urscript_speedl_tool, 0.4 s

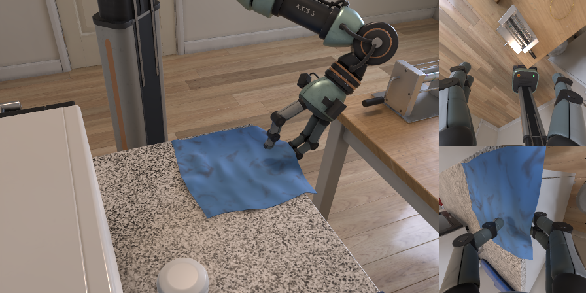R 119 453 567, -61 76 -23, 71 65 27, 29, tips 0 -23 145, 12 22 147, -12 22 147. L 542 183 1030, 0 100 0, -41 0 -91, 126, tips 0 75 145, 12 -74 147, -12 -74 147. Camera 474, 1 63 78, 100 -2 0

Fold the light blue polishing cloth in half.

speedl(in_tool([0.001, 0.012, -0.002, 0.00, 0.00, 0.00]), a=5) # right
rq_move(225) # right
set_thumb([0.000, 0.010, 0.000]) # right
set_index([0.000, -0.014, 0.000]) # right
set_middle([0.000, -0.014, 0.000]) # right
speedl(in_tool([0.000, 0.000, 0.000, 0.00, 0.00, 0.00]), a=5) # left
rq_move(0) # left
set_thumb([0.000, 0.000, 0.000]) # left
set_index([0.000, 0.000, 0.000]) # left
set_middle([0.000, 0.000, 0.000]) # left
